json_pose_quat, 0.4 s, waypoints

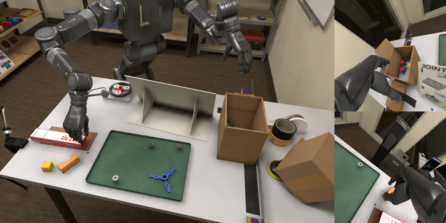R 503 -558 151, 0 0 -100, 77 -64 0, 14, tips 15 26 124, 15 67 126, 6 43 74, -10 40 66, -21 39 59. L 619 81 353, 0 0 -100, -100 0 0, 96, tips 15 12 123, 21 -106 124, 4 -106 125, -13 -107 122, -28 -104 102. Base. Camera 1204 -611 871, -62 40 -67, 52 85 2
{"right": {"position": [0.503, -0.558, 0.151], "rotation": [0.001, 0.906, 0.423, 0.002], "gripper": 0.014, "thumb": [0.015, 0.026, 0.124], "index": [0.015, 0.067, 0.126], "middle": [0.006, 0.043, 0.074], "ring": [-0.010, 0.040, 0.066], "little": [-0.021, 0.039, 0.059]}, "left": {"position": [0.619, 0.081, 0.353], "rotation": [0.001, -0.707, 0.707, 0.001], "gripper": 0.096, "thumb": [0.015, 0.012, 0.123], "index": [0.021, -0.106, 0.124], "middle": [0.004, -0.106, 0.125], "ring": [-0.013, -0.107, 0.122], "little": [-0.028, -0.104, 0.102]}, "base": [0.000, 0.000, 0.000]}

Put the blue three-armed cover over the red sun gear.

{"right": {"position": [0.505, -0.555, 0.151], "rotation": [0.002, 0.906, 0.424, -0.001], "gripper": 0.015, "thumb": [0.016, 0.026, 0.124], "middle": [0.006, 0.044, 0.074]}, "left": {"position": [0.622, 0.084, 0.351], "rotation": [-0.001, -0.707, 0.707, 0.000]}, "base": [0.025, 0.031, 0.195]}
